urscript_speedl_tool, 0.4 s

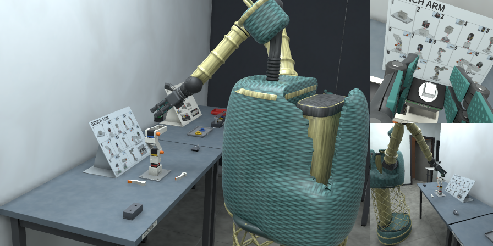R -117 444 1949, -72 63 28, 36 0 93, 45. Base. Camera 764, 1 25 97, 100 -3 0

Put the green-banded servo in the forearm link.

speedl(in_tool([-0.029, 0.010, 0.014, 0.00, 0.00, 0.00]), a=5)
rq_move(174)
set_base([0.000, 0.000, 0.000])
